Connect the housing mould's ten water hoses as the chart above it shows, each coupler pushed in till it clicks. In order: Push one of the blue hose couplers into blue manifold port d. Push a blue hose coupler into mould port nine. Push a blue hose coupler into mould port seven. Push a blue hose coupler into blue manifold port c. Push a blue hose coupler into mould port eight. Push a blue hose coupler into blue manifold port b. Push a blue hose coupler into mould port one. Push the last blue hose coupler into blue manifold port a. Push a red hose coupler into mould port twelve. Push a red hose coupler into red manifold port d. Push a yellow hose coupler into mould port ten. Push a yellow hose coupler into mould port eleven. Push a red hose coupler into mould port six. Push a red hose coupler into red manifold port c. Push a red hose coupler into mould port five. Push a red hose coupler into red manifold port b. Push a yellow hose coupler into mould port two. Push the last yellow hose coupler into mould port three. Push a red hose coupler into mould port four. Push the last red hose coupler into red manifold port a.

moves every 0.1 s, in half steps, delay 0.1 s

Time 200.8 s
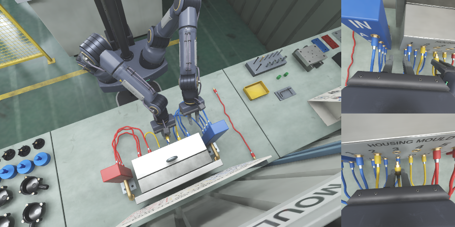C568 R499719307516592464408500461015e433627368 L533705322519587454408500461026e519618419

R508500475
R511500472
R510498476
R508498480
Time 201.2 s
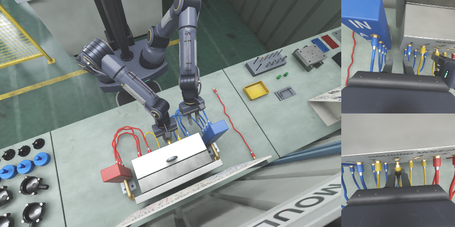C568 R501719302515592464408500461015e434630365 L533705322519587454408500461026e519618419

R508498481
R509498478
R509498478
R509498478
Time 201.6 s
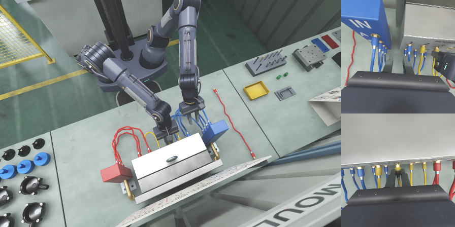C568 R502719300514593466408500461015e436633363 L533705322519587454408500461026e519618419

hold
R505498485
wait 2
R501498496
R496498505
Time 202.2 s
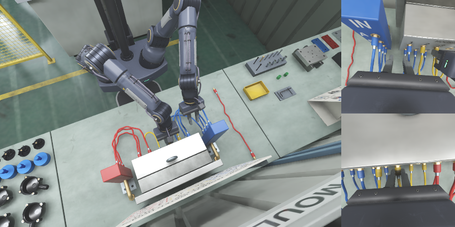C568 R502719299514593466408500461015e436634362 L533705322519587454408500461026e519618418

R496498507
R496496507
hold
hold
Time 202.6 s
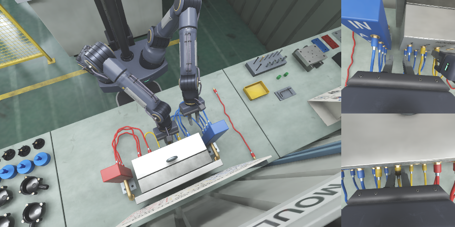C568 R502719299516592464408500461015e435633363 L533705322519587454408500461026e519618418

R496496507500500500511
hold
hold
hold
hold
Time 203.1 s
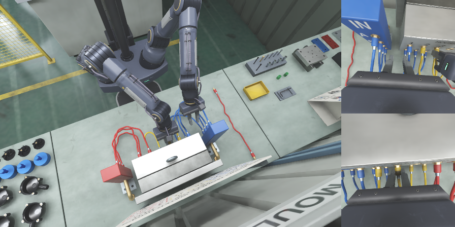C568 R502719299516592464408500461020e435632363 L533705322519587454408500461026e519618419

hold
hold
R497494503
R495486509 L499496502500498500500
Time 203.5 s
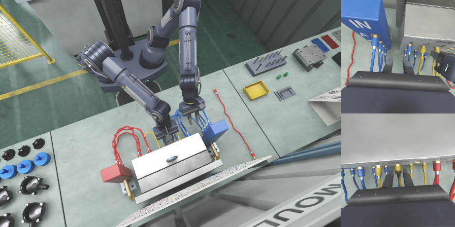C568 R501719300516592464408500461026e435632364 L533705322519587454408500461026e519618419

R490476514500504500500 L502494507500494500500
R482470517500506500500 L505490512498488499500
R473470521500510500500 L511484520498480499500
R467472519498514499500 L515478526500472500500
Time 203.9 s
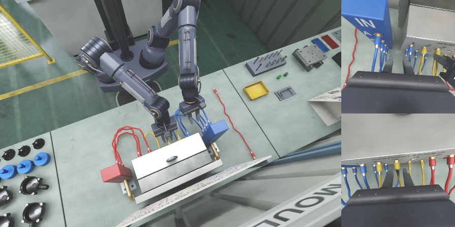C568 R499714302515592464407500464026e433629366 L534704324522587455410500456026e518617419

R462476520498516499500 L518476531500466500500
R459480519498518499500 L520474536500462500500
R457484518498518499500 L524474539500460500500
R457486518499518502500 L524476539500460500500
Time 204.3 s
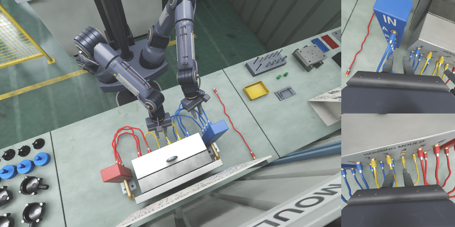C568 R491710306511591461403501475026e429623372 L538699330532587462424499435026e514614423

R459486519499518502500 L524480539501462498500
R457486518498520499500 L524482539501460498500
R457488518498518499500 L523484541502460501500
R457490518498518499500 L525486541500462500500
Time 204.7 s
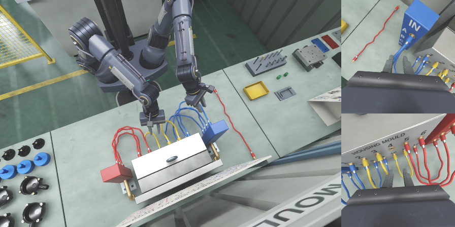C568 R483707310505591459401501488026e426619377 L544695338542587473446500416026e511612425

R457492518499518502500 L525488541500462500500
R458492520499518502500 L525492541500462500500
R457492518498520499500 L527494542500460500500
R457494518498520499500 L524496543501460498500
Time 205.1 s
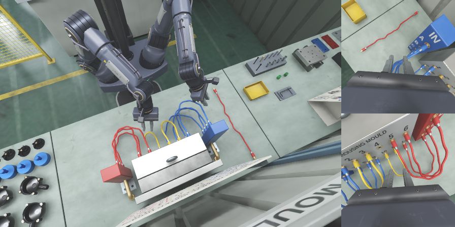C568 R474705313500591458400500501026e422615382 L549694346547587485471499404026e510612426

R454496519498518499500 L524500545501460498500e506502495
R454498519499518502500 L524504543502462501500
R458498520499518502500 L524508543502462501500
R457500518497520501500 L525510541500460500500
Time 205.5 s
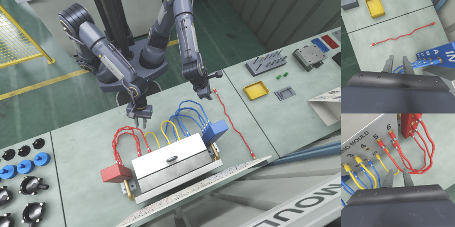C568 R465705317494590457401500515026e419612386 L555694355550587500499500400026e511612426

R457502518498518499500 L523512541500460500500
R454504519498518499500 L523516541500460500500
R456504520499518502500 L521518540500462500500
R459504519499518502500 L520520538500462500500
